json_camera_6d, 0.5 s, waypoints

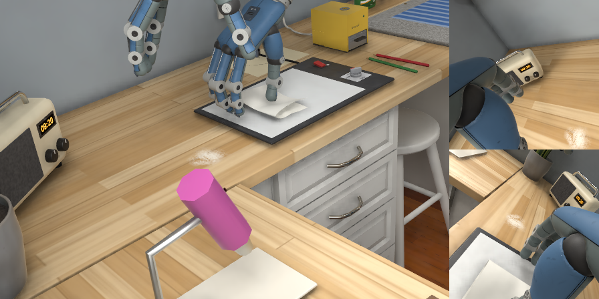R 66 -117 1381, 6 90 44, -76 32 -56, 82, tips 27 21 198, 37 129 200, 7 129 200, -22 128 194. L -49 -173 1082, 12 87 47, 99 -6 -13, 154, tips 27 17 196, 37 -167 198, 7 -168 200, -22 -169 194. Camera 1368, -11 -87 -47
{"right": {"position": [0.066, -0.117, 1.381], "rotation": [0.642, 0.299, -0.706, -0.764, 0.323, -0.559], "gripper": 0.082, "thumb": [0.027, 0.021, 0.198], "index": [0.037, 0.129, 0.200], "middle": [0.007, 0.129, 0.200], "ring": [-0.022, 0.128, 0.194]}, "left": {"position": [-0.049, -0.173, 1.082], "rotation": [0.083, -0.484, 0.871, 0.990, -0.062, -0.128], "gripper": 0.154, "thumb": [0.027, 0.017, 0.196], "index": [0.037, -0.167, 0.198], "middle": [0.007, -0.168, 0.200], "ring": [-0.022, -0.169, 0.194]}}

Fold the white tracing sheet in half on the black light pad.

{"right": {"position": [0.071, -0.126, 1.385], "rotation": [0.643, 0.302, -0.704, -0.765, 0.224, -0.603], "gripper": 0.072, "thumb": [0.027, 0.030, 0.198], "index": [0.037, 0.123, 0.200], "middle": [0.007, 0.126, 0.200], "ring": [-0.022, 0.122, 0.194]}, "left": {"position": [-0.049, -0.173, 1.081], "rotation": [0.082, -0.484, 0.871, 0.990, -0.060, -0.127], "gripper": 0.154, "thumb": [0.026, 0.017, 0.196], "index": [0.037, -0.167, 0.198], "middle": [0.007, -0.168, 0.200], "ring": [-0.022, -0.169, 0.194]}}
